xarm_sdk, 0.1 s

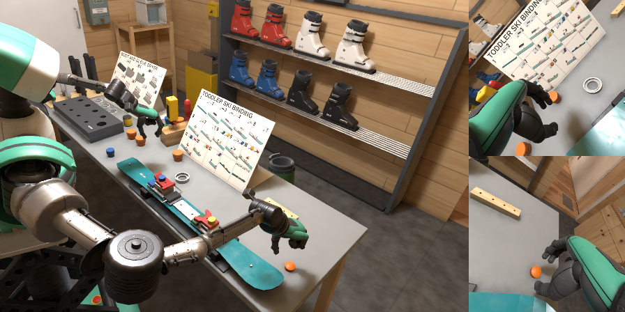R 599 -411 92, 1 1 -100, 100 0 1, 44, tips 15 17 124, 24 76 126, 6 76 125, -10 40 66, -21 39 59. L 425 240 169, 0 0 -100, -100 1 0, 34, tips 15 -22 124, 24 -71 125, 6 -71 126, -10 -40 66, -21 -39 59. Base. Camera 121 -866 817, 45 71 -55, 86 -50 5
right.set_servo_cartesian([598.8, -410.9, 91.6, 179.6, -0.6, 90.0])
right.set_gripper_position(389)
right.move_thumb(15.5, 17.3, 124.4)
right.move_index(23.5, 76.2, 125.6)
right.move_middle(6.0, 76.2, 125.4)
right.move_ring(-9.7, 40.3, 66.2)
right.move_little(-21.1, 38.9, 59.3)
left.set_servo_cartesian([425.5, 239.8, 169.3, -179.8, 0.1, -90.8])
left.set_gripper_position(298)
left.move_thumb(14.9, -22.4, 124.4)
left.move_index(23.6, -70.9, 125.2)
left.move_middle(6.3, -71.3, 125.6)
left.move_ring(-10.0, -40.2, 66.0)
left.move_little(-21.0, -39.0, 59.3)
base.move(0.0, 0.0, 0.0)

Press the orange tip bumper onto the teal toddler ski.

right.set_servo_cartesian([622.1, -427.2, 58.2, 179.1, -0.4, 89.9])
right.set_gripper_position(390)
right.move_thumb(15.4, 17.6, 124.4)
right.move_index(23.5, 76.0, 125.6)
right.move_middle(6.1, 76.0, 125.5)
right.move_ring(-9.8, 40.4, 66.4)
right.move_little(-21.4, 38.8, 58.6)
left.set_servo_cartesian([432.8, 285.1, 170.0, -179.8, 0.1, -90.7])
left.set_gripper_position(299)
left.move_thumb(14.4, -21.9, 124.4)
left.move_index(23.6, -71.1, 125.2)
left.move_middle(6.3, -71.0, 125.6)
left.move_ring(-10.1, -39.8, 65.7)
left.move_little(-20.7, -39.0, 59.5)
base.move(0.0, 0.3, 0.0)
